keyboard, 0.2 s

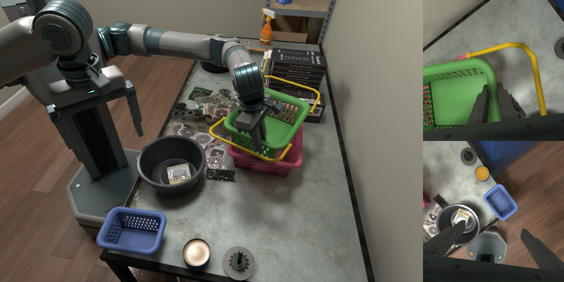R -232 426 414, 0 100 0, -83 0 -56, 128. L 161 611 577, 26 96 1, -55 16 -82, 18. Camera 834, 0 71 70, 100 0 0

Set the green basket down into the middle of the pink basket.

L> d27 f2 w16 q8 x18
